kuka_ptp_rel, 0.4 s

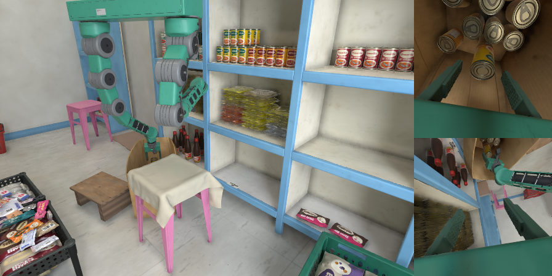R joints -5 -53 24 131 67 -88 -32, 292 -57 628, 37 67 -64, -87 49 0, 84. L joints -5 -4 5 52 0 -49 58, 362 241 187, 22 13 -97, -52 86 0, 84. Torso joints 15. Base. Camera -995 -754 1028, 85 35 -38, 38 -93 -1

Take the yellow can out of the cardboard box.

R: PTP_REL {A1 -0.01, A2 -0.06, A3 -0.03, A4 0.05, A5 -0.01, A6 0.03, A7 -0.02}
L: PTP_REL {A1 0.45, A2 6.93, A3 -3.60, A4 -8.40, A5 -3.13, A6 5.87, A7 -0.13}
